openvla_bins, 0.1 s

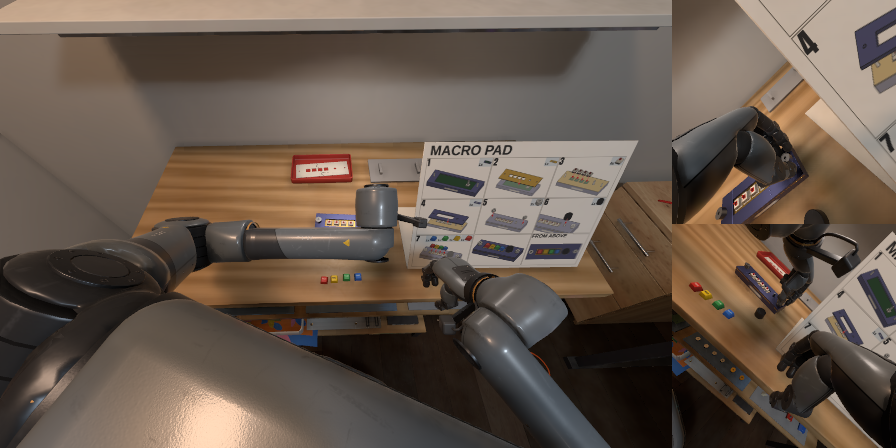R 213 147 554, 1 60 80, -16 -79 60, 31, tips 17 23 123, 26 71 125, 6 71 125, -13 40 67. L 101 -8 672, 0 56 83, -13 82 -55, 16, tips 17 -31 124, 25 -63 125, 6 -63 124, -13 -41 66. Head 22 56. Camera 595, 0 -56 -83

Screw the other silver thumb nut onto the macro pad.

128 128 128 128 128 128 83 128 128 128 128 128 128 128 128 128 128 128 128 128 128 128 128 128 128 32 128 125 128 128 131 128 128 131 128 128 128 128 128 128
